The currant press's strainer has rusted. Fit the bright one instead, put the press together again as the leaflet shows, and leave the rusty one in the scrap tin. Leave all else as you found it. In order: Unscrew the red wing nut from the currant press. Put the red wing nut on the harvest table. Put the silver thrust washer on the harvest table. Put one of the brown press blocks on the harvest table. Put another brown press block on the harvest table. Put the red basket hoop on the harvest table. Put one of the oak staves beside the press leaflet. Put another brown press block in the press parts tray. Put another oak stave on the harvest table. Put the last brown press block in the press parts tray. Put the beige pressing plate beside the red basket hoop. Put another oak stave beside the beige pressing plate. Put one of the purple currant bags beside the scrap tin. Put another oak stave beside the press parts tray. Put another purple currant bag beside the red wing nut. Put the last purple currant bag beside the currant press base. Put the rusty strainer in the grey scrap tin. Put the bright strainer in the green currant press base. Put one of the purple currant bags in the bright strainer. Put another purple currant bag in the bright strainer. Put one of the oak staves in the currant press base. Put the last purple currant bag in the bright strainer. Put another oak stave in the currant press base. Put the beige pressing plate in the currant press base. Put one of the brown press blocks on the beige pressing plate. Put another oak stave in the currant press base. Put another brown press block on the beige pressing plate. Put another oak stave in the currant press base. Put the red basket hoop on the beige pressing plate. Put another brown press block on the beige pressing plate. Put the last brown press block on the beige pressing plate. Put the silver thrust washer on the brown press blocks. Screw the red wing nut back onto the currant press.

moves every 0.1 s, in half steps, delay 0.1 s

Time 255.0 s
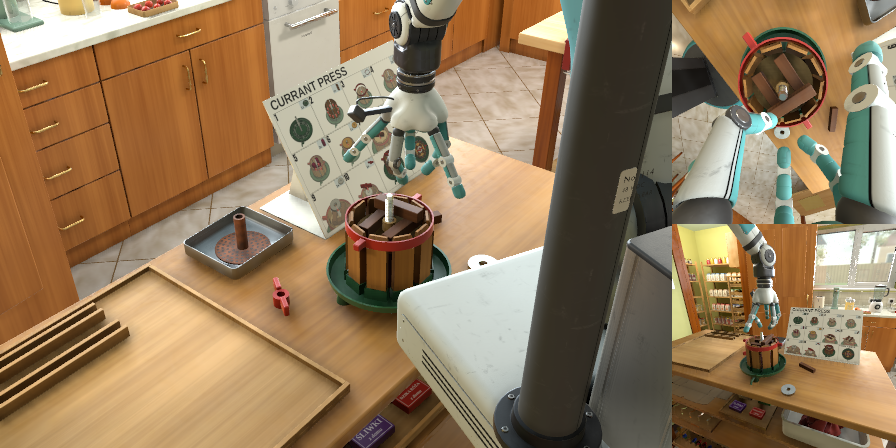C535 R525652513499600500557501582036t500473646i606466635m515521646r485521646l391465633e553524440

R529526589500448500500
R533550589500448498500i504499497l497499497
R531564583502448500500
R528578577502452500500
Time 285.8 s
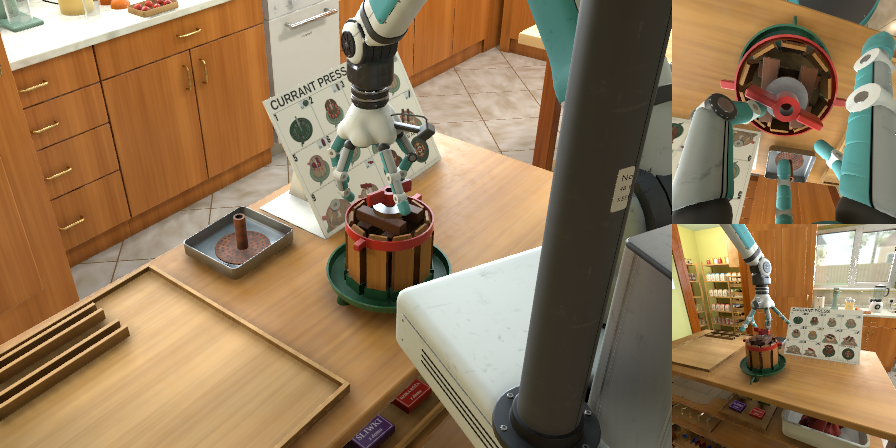C535 R509660512500600500401500488080t500453646i611464631m529540647r471539647l387463629e544530446

R508500446500502500500
R484500446500502500500
R465500457500504500500
R451498477t500501499
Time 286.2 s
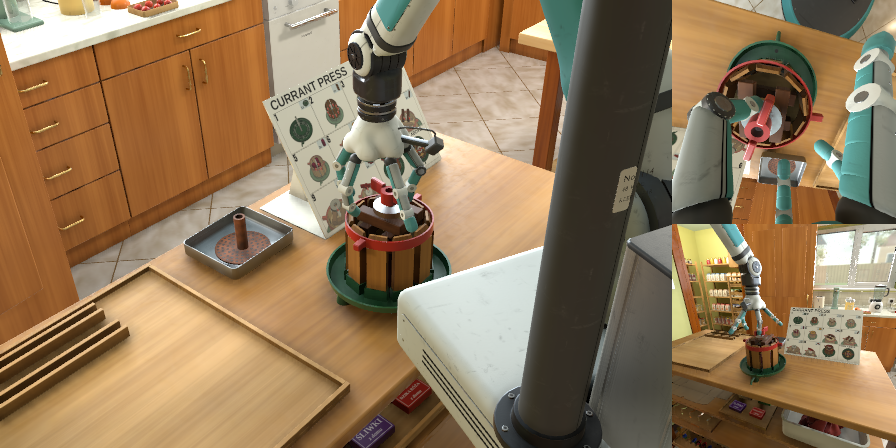C535 R509661501500600500401500489084t500449647i611464631m529540647r471539647l387463629e545526440

R446498500
R451498522498502500500t500503499
R461498539t500504499
R482500551500502502500t500505500
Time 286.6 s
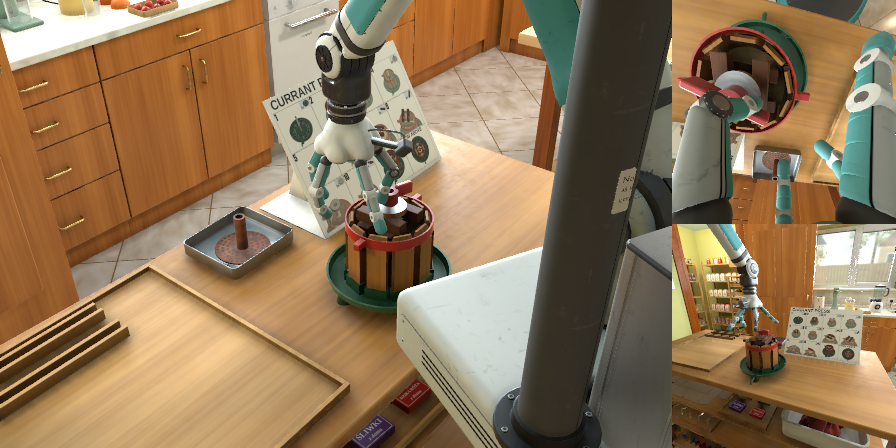C535 R497661503501600499400501491084t500448647i611464631m529540647r471539647l387463629e540528441

R506500556502502502500t500504500
R530498549
R545500537500502500500
R554500514
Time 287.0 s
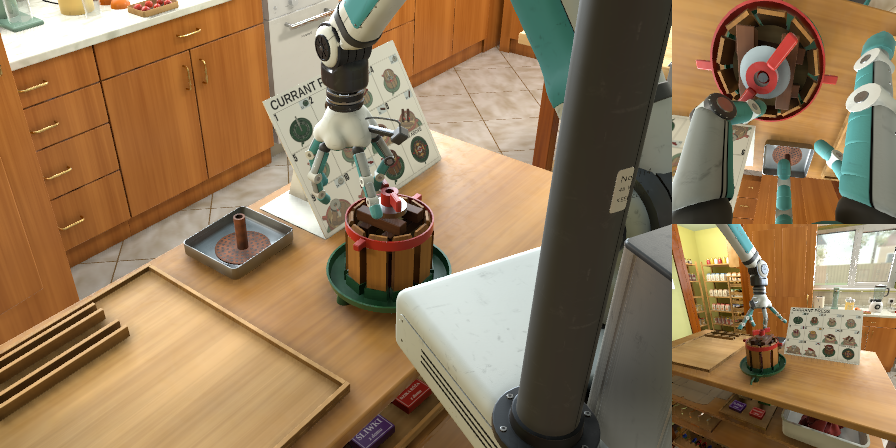C535 R499661514500600500400500492080t500454646i611464631m529540647r471539647l387463629e539532447

R560498492500502500500t500498500
R551498472t500497501
R537498455502502500500t500496501
R514500446500504500500
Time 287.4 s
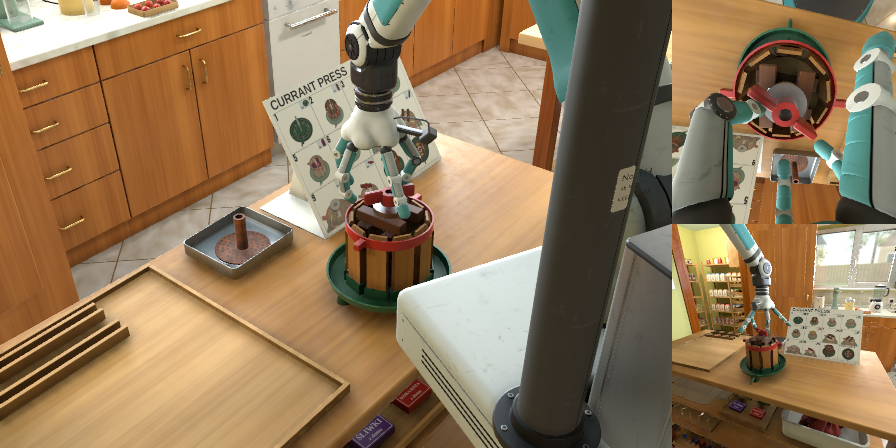C535 R510661512500600500400500494081t500453646i611464631m529540647r471539647l387463629e544530446

R492500444t500497500
R471500455500502500500
R455500467500502500500
R450500490t500501500
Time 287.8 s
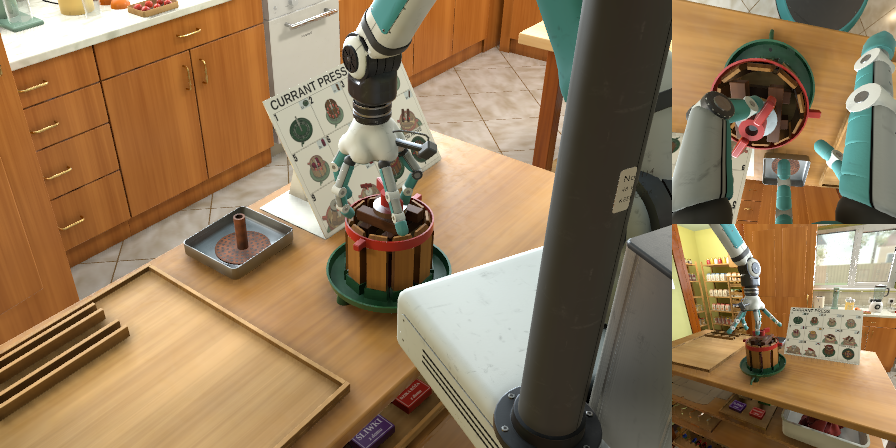C535 R507662501500600500400500496084t500448647i611464631m529540647r471539647l387463629e544526440

R450500514500502500500t500503500
R459500535500504502500
R473498549t500505499
R498498554
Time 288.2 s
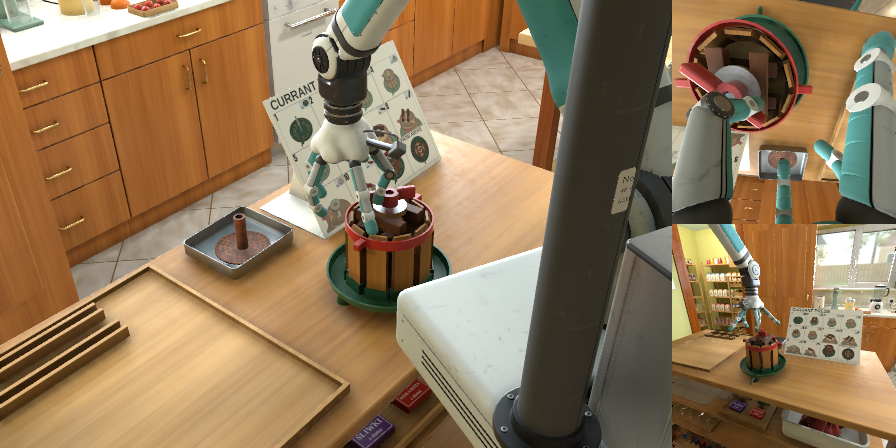C535 R496662505500600500400500498083t500449647i611464631m529540647r471539647l387463629e539529442

R520498553500502500500t500503499
R541498541t500501500
R553498524
R558498500t500498501
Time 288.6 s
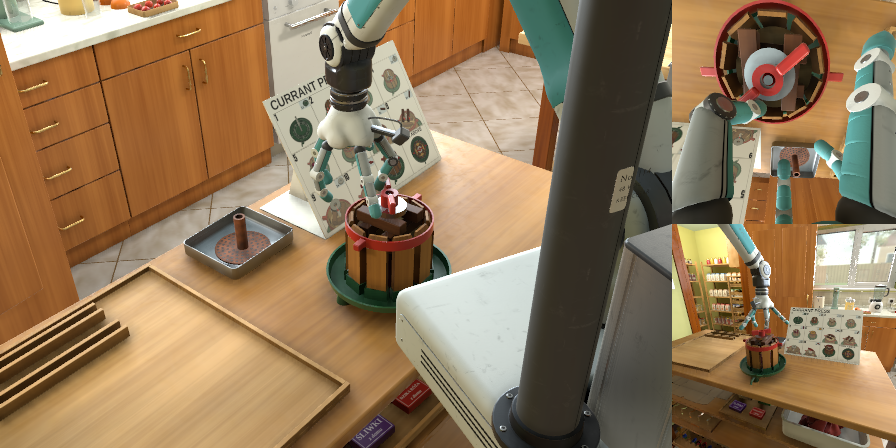C535 R501662516500600500400500499080t500454646i611464631m529540647r471539647l387463629e539533448

R555500478t500497501
R541500459502502500500t500496501
R524500447500502500500
R507498452t500497500
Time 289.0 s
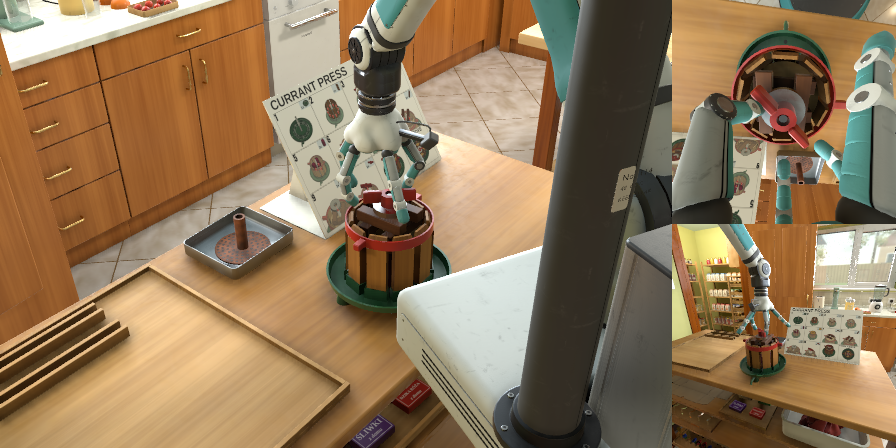C535 R511662509500600500400500500082t500452647i611464631m529540647r471539647l387463629e545528444

R495498462t500498500
R495498478
hold
hold
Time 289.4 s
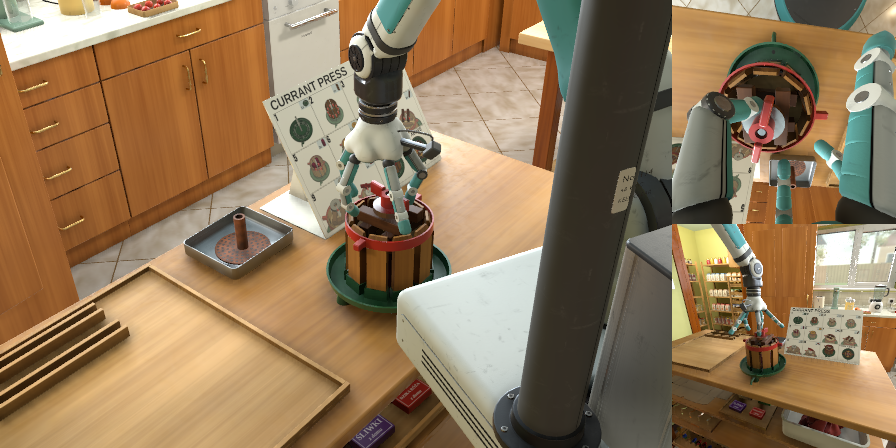C535 R510662504500600500400500500083t500449647i611464631m529540647r471539647l387463629e545526441

R506500506t500501500
R508498510
R508498510t500501500
R506498506t500502500i502499498m499499500r501498500
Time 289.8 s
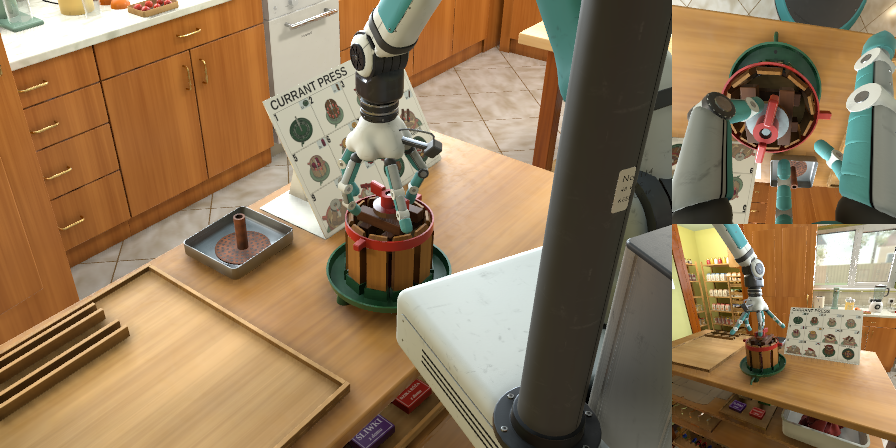C535 R511662505500600500400500500083t500450647i611464631m529540647r471539647l387463629e545527442

Rt500505500m497496500r503496500
R506498500t500508500m495493500r505493500
R508498500t500510500m494491500r506491500
R510498500t500506500m494492500r503496500
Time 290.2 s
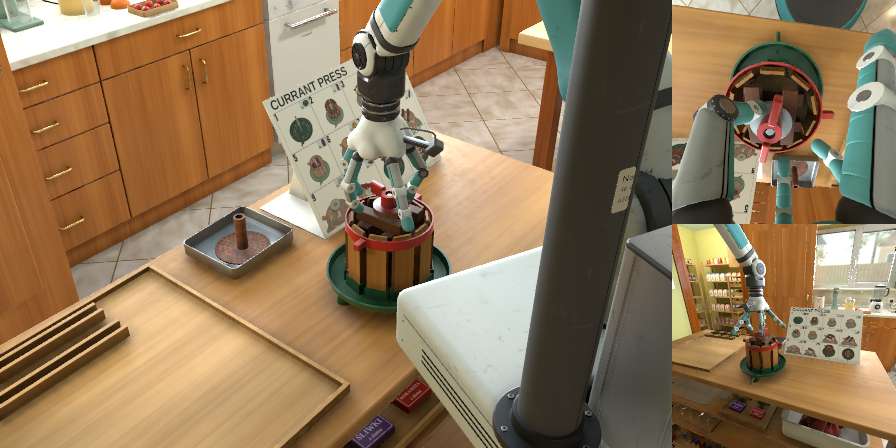C535 R512662506500600500400500500067t500458647i612464630m524533647r476533647l387463629e545527443

R512498498t500506500m497496500r503496500
R512498498t500502499m499499499
R512498500t500508497i499500500m497496498r505494498l501501501
R510498500t500502500i501500499m499499500r502498500l500501500
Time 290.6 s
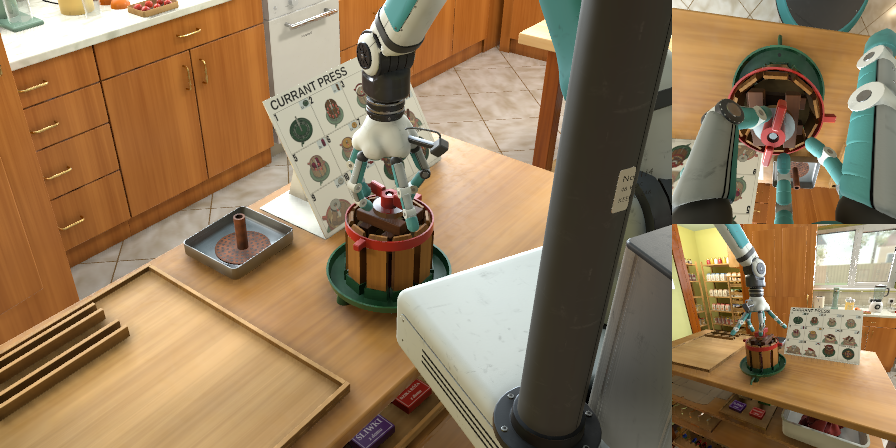C535 R514662506500600500400500500057t500463646i612464630m521529646r478529647l387463629e546527442

R508498500t500505499i500500499m498497499r503496498l501500500
Rt500498501i503499497m501501501r499501500l498499498
Ri504499496m500501501r499501501l498499498
R502498498t500498501i504499496
Rl497499497
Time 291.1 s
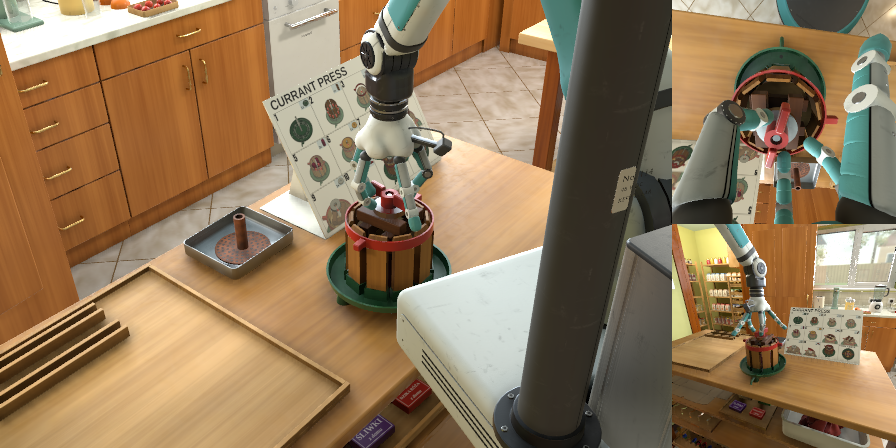C535 R515662506500600500400500500053t500465646i610465632m520528646r480528646l390464632e547527442

hold
R502498498500508500500
R502498498500524500500l497499497
R502498500500534500500
R500498500500536500500
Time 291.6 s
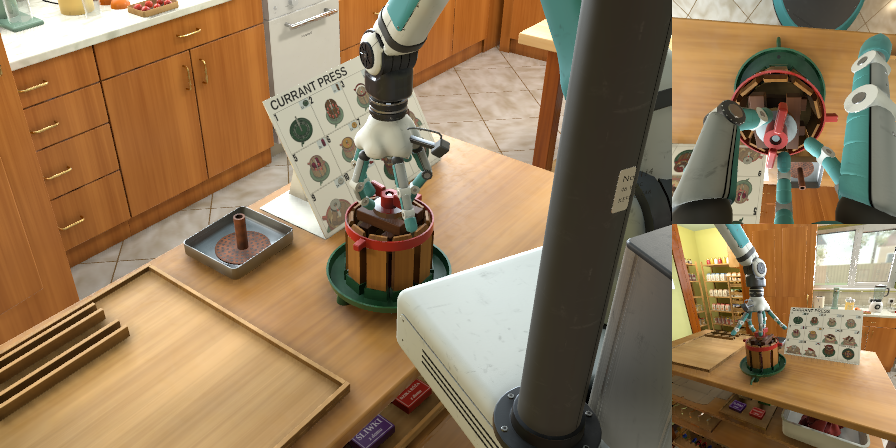C535 R514662506500600500401500512054t500465646i609465632m520529647r480528647l389464631e547527442

R500500500500536500500
R500500502500536500500
R500498502500536502500
R500498502502536502500
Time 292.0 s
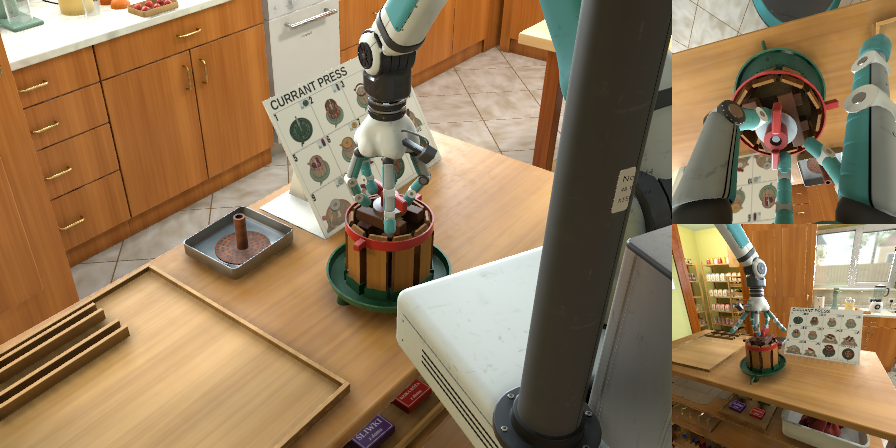C535 R514662506500600500407501536054t500465647i609465632m520529647r480528647l389464631e546527443

R502498502502536500500r499500499
R500498502500536500500
R500498502500536500500
R502498502500536500500r498499500
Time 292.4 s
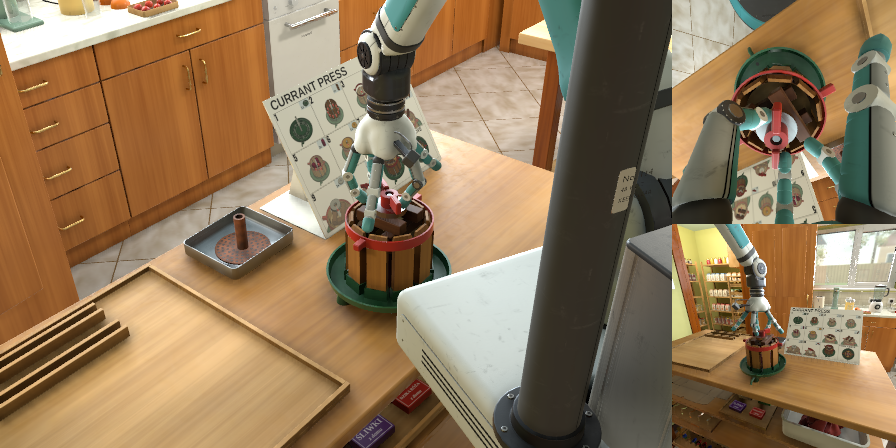C535 R513662507500600500420500560054t500465647i609465632m520529647r481529646l389464631e546527443

R502498502500536500500
R502498502500536500500
R502498502500536500500r497499501
R502498502500536502500
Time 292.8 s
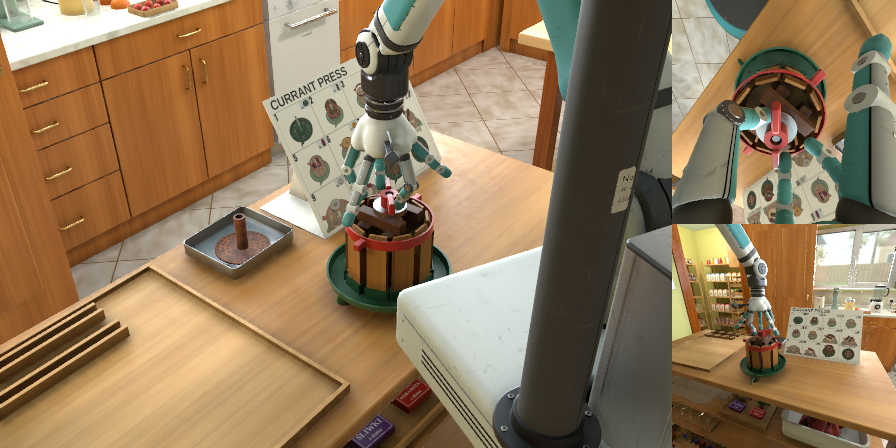C535 R513662508500600500443500582054t500465647i609465632m520529647r481529646l389464631e546528443

R504498502500536502500t500501500
R504500502500536500500r496498500
R504500502500536500500t500502500
R504498502500536500500
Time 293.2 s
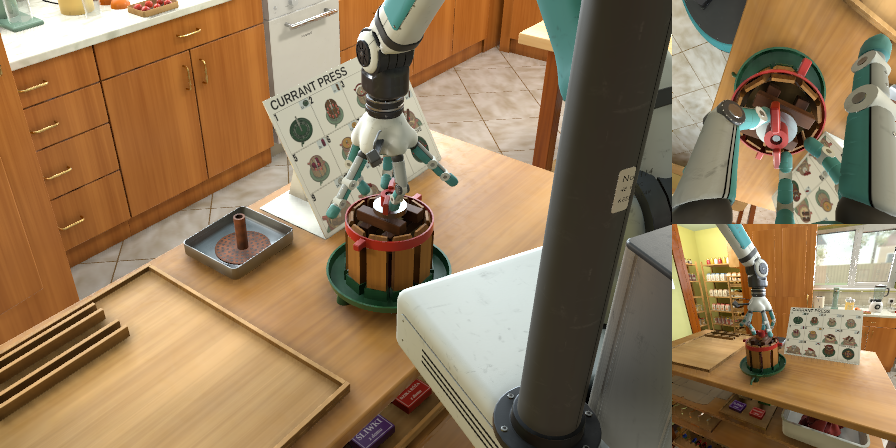C535 R513662508500600500464500593054t500464647i609465632m520529647r482529646l389464631e546528444

R504500502500532500500t500502499r494498500
R502500502500522500500t500503499r493497501
R502500500500516500500r492497501
R502498498500498500500
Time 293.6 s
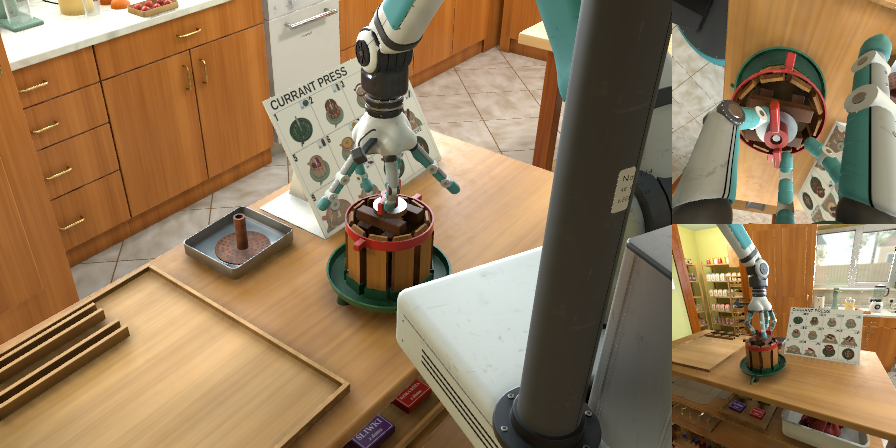C535 R513662509500600500485500599054t500464647i609465632m520529647r482529646l389464631e546528444

Rt500504499r492497501
Rr492497500
hold
hold
R504498498500478502500r494496500
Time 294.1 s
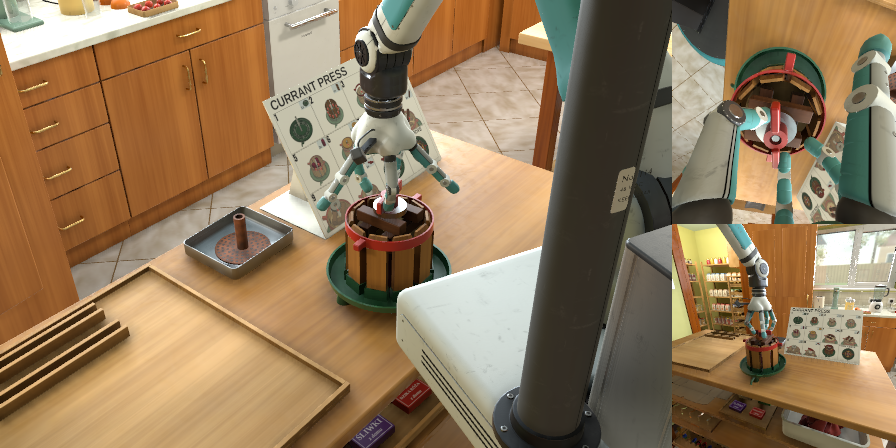C535 R513662509501600500483500599055t500465647i609465632m520529647r480529647l389464631e546528444

R504494494500458502500t500504498
R504478494500470500500
R504456498t500499500
R504430498t500497501
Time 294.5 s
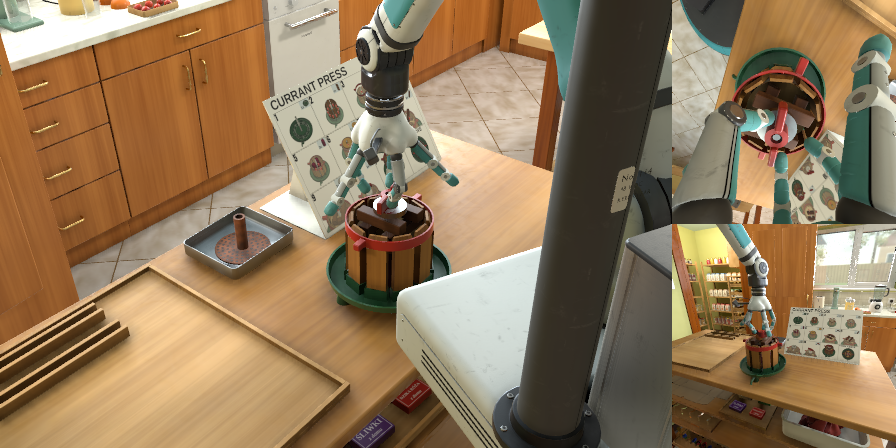C535 R513661508500600500463500593053t500468645i609465632m520529647r475526647l389464631e546527443

R506410492r503501500
R511400476500500500500r505503500
R521400459t500497501m501501500r504504500
R528412445t500494500m503504500r500506499
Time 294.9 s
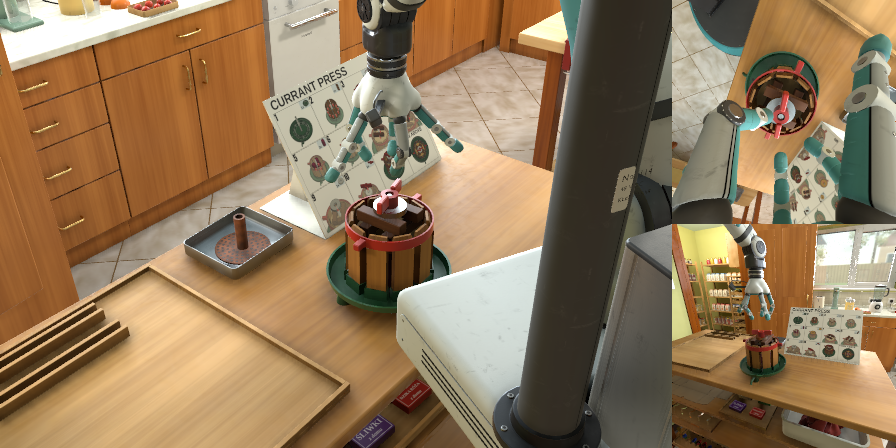C535 R514642506500600500463500593054t500466646i609465632m520529647r476527647l389464630e552520432

R530426441t500491500m505507500r496507500
R525448451t500490500m507508500r494509500
R519468467t500489500m507509500r493509500
R512484484t500489500m507509500r493510500
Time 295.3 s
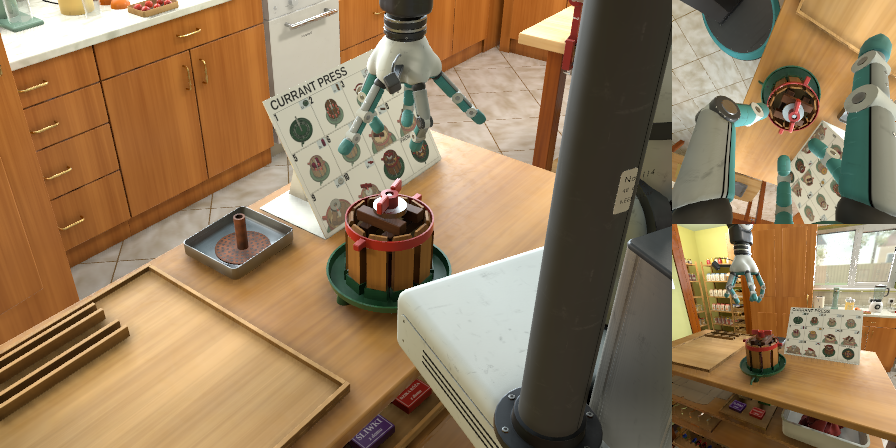C535 R520626494500600501463499593070t500456647i609465632m525535647r475534647l388464630e560513415

Rt500489500m507510500r493509500
Rt500489500m507510500r493509500
Rt500489500m507510500r493509500
Rt500492500r495507500
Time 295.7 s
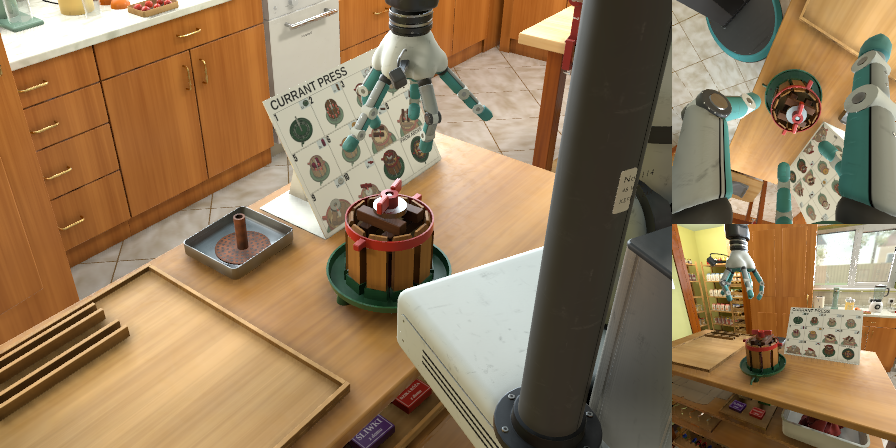C535 R521624492500600500463500593098t500442647i609465632m533546647r466545647l388464630e561513413

hold
hold
hold
hold
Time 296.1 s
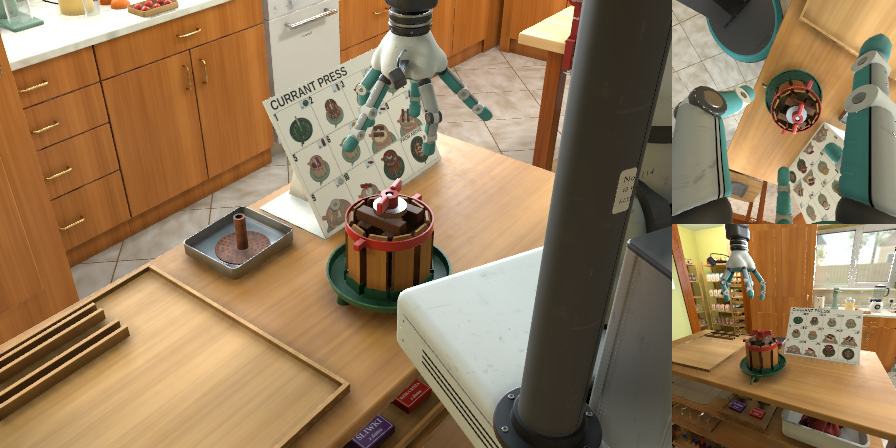C535 R521624492500600500463500593114t500435647i609465632m538552647r462552647l388464630e561513413

hold
hold
hold
hold
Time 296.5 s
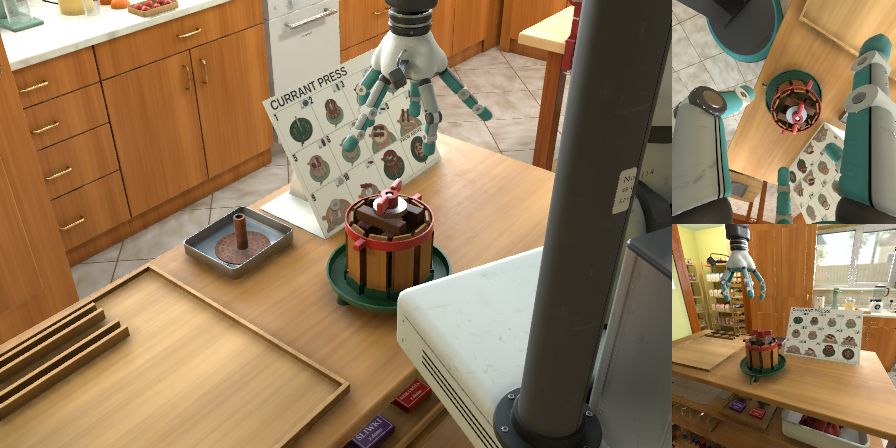C535 R521624492500600500463500593114t500435647i609465632m538552647r462552647l388464630e561513413

hold
hold
hold
hold
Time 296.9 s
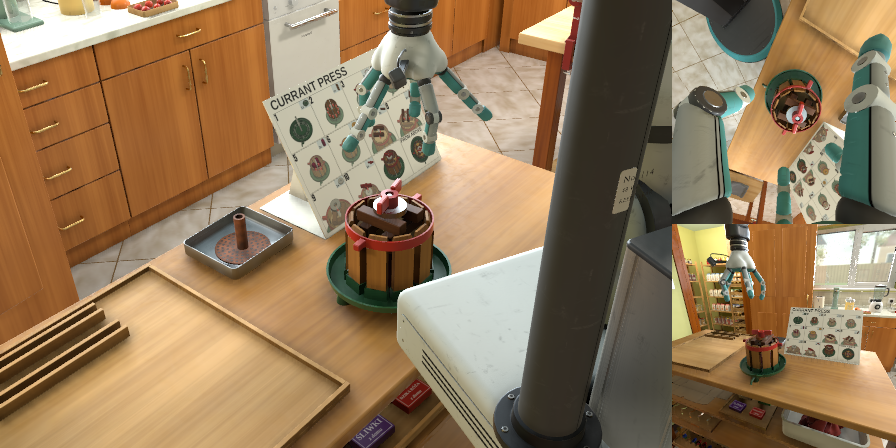C535 R521624492500600500463500593114t500435647i609465632m538552647r462552647l388464630e561513413

done
